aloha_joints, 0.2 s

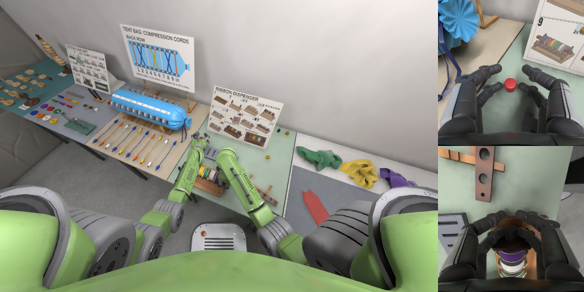R joints -30 -24 47 80 47 -133 -78, 368 -43 56, -2 -5 -100, -92 40 0, 15, tips 18 -16 146, 18 15 146, -18 17 147, -18 -17 147. L joints -11 2 16 59 143 21 -60, 679 120 32, 88 -1 -47, -1 -100 0, 33, tips 18 26 146, 18 -23 146, -18 -23 145, -18 22 145. Torso joints 804. Base. Head 0 57. Camera 102 0 817, 54 0 -84, 0 -100 0
[-0.197, 0.041, 0.282, 1.023, 2.496, 0.364, -1.048, 0.26, 0.018, 0.026, 0.146, 0.018, -0.023, 0.146, -0.018, -0.023, 0.145, -0.018, 0.022, 0.145, -0.518, -0.416, 0.815, 1.393, 0.823, -2.322, -1.366, 0.12, 0.018, -0.016, 0.146, 0.018, 0.015, 0.146, -0.018, 0.017, 0.147, -0.018, -0.017, 0.147, 0.804, 0.000, 0.000, 0.000, 0.002, 0.999]

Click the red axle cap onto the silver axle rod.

[-0.195, 0.059, 0.271, 1.006, 2.489, 0.355, -1.036, 0.30, 0.018, 0.027, 0.146, 0.018, -0.027, 0.147, -0.018, -0.027, 0.147, -0.018, 0.027, 0.147, -0.518, -0.416, 0.815, 1.392, 0.822, -2.322, -1.366, 0.12, 0.018, -0.016, 0.146, 0.018, 0.016, 0.147, -0.018, -0.017, 0.129, -0.018, 0.015, 0.130, 0.804, 0.000, 0.000, 0.000, -0.001, 0.999]
